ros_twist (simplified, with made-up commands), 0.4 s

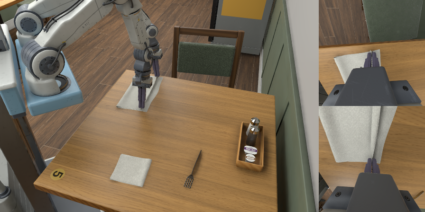R 627 -138 21, -14 -15 -98, 74 -67 0, 2. L 809 67 23, 11 -9 -99, 74 -66 14, 2. Camera 269 -1018 778, 35 69 -63, 89 -45 0

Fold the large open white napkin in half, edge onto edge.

right_twist: {linear: {x: 0.000, y: 0.000, z: 0.000}, angular: {x: 0.00, y: 0.00, z: 0.00}}
right_gripper: {position: 0.046}
left_twist: {linear: {x: -0.002, y: 0.001, z: 0.000}, angular: {x: 0.00, y: 0.00, z: 0.00}}
left_gripper: {position: 0.046}
